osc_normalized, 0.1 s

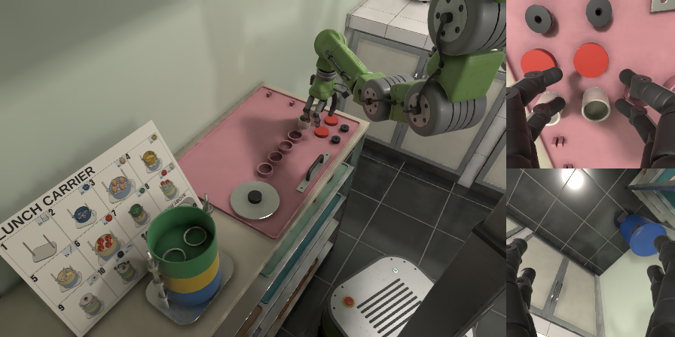R 409 -398 201, 0 0 -100, 42 91 0, 126, tips 18 -74 147, 18 74 147, -18 74 147, -18 -74 147. L 514 76 70, 0 0 -100, -29 96 0, 58, tips 18 37 147, 18 -37 147, -18 -37 147, -18 37 147. Base. Camera -222 790 859, 59 -37 -72, -53 -85 0

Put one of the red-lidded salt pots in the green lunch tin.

[0.000, 0.000, 0.000, 0.000, 0.000, 0.000, -1.00, 0.000, 0.000, 0.000, 0.000, 0.000, 0.000, 0.000, 0.000, 0.000, 0.000, 0.000, 0.000, -0.001, 0.001, -0.062, 0.000, 0.000, 0.000, 0.08, 0.000, 0.000, 0.000, 0.000, 0.000, 0.000, 0.000, 0.000, 0.000, 0.000, 0.000, 0.000, 0.000, 0.000, 0.000]
